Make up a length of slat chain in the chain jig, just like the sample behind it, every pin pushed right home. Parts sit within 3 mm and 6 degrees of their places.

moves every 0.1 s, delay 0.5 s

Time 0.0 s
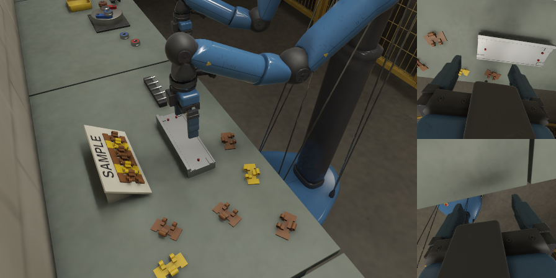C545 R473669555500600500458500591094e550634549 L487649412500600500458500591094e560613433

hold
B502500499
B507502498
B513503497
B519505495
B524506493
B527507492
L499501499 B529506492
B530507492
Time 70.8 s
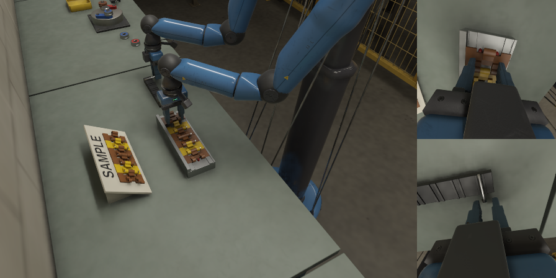C545 R444694537500600499453500588023e523635525 L471688459496600508589500546043e550631431

L499501500493500497500
hold
hold
R500500499500500500476 L500500500500500500515
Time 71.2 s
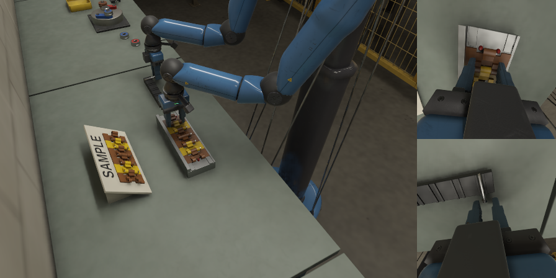C545 R443694537500600499453500588023e523635525 L471690458496600507589500546043e550630432

hold
hold
hold
hold
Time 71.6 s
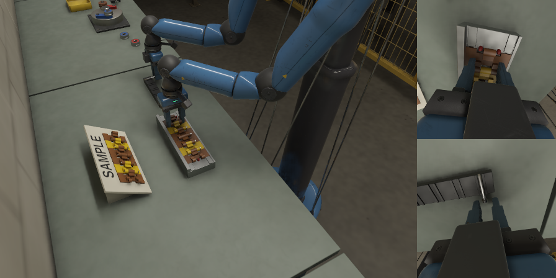C545 R444694537500600499453500588023e523635525 L471690458500600500589500546043e547629433

L500500500
R500498500 L500499500
R500493500 L500491500
R501486498 L502482499
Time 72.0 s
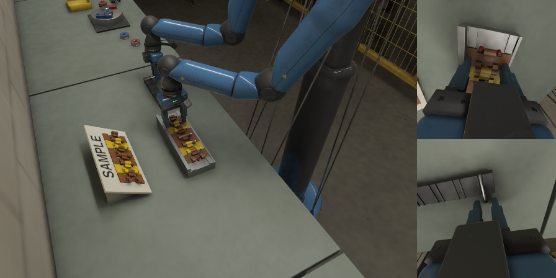C545 R443695537500600500453500588009e523635525 L471690458500600500589500546058e547629434

R509481487 L512478493
R518479474 L523478487
R526484464 L530482483
R529490458 L533488481
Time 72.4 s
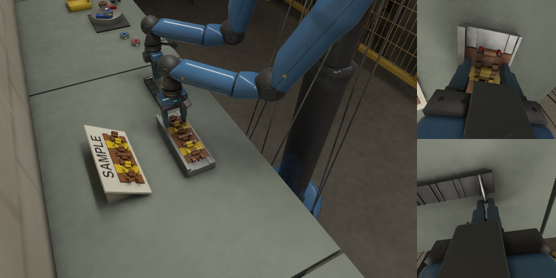C545 R443693537500600500453500588008e523635525 L471689458500600500589500546058e547629434

R529496457500501500500 L534494481
R529499457 L534498482
R529501457 L534499482
R529501457499500499500 L534500481
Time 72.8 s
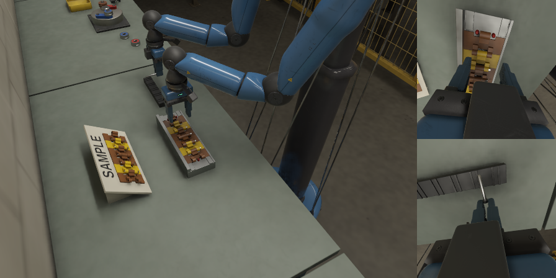C545 R450685527499600500453500588008e530636522 L479680454500600500589500546058e555633430

R529500457 L534500481
R529500456 L534500481
R529500456 L534501481
R529501456 L534503481
